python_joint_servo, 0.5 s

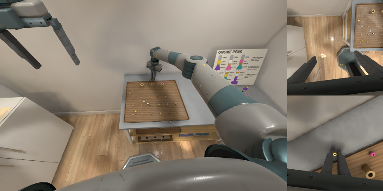R joints 78 17 -92 41 -93 78 -114, 796 -227 833, 0 0 -100, -67 -75 0, 12. L joints 114 47 -80 110 -64 109 -111, 504 251 1249, 0 0 -100, 0 -100 0, 128. Torso joints 739. Base. Camera 131 -13 1457, 61 -11 -79, -18 -98 0
right.servo_j([1.364, 0.299, -1.603, 0.719, -1.631, 1.360, -1.983])
right.gripper.move(0.012)
left.servo_j([1.982, 0.822, -1.392, 1.920, -1.125, 1.907, -1.941])
left.gripper.move(0.128)
torso.move(0.739)
base.move(0.000, 0.000, 0.000)

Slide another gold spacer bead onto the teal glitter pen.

right.servo_j([1.388, 0.314, -1.601, 0.748, -1.626, 1.385, -1.971])
right.gripper.move(0.010)
